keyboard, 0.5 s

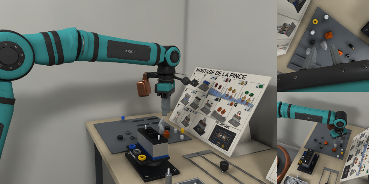R 112 259 893, 0 100 0, -37 0 -93, 36. Camera 364, 0 19 98, 100 1 0

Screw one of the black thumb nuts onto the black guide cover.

> d7 f21 w26 q3
